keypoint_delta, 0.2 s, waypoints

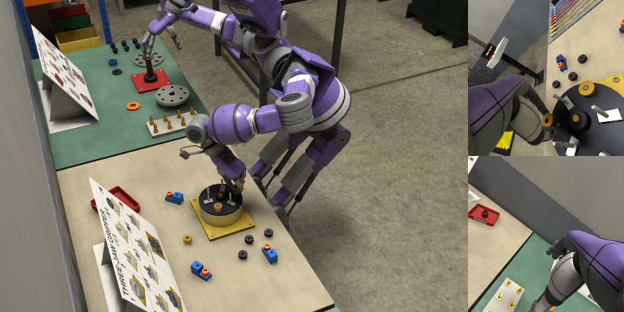R -267 880 1647, 0 100 0, -90 0 -43, 96, tips 15 -12 123, 21 106 124, 4 106 125, -13 107 122. L -22 1109 1192, 17 97 18, -74 0 67, 11, tips 15 -29 124, 15 -65 125, 7 -45 63, -10 -42 56. Base. Camera 1211, -1 64 77, 100 2 0

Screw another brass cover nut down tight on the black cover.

R500500500 L500505500508500493492500507t502483495i503517495m500500500r500500501 B500500500
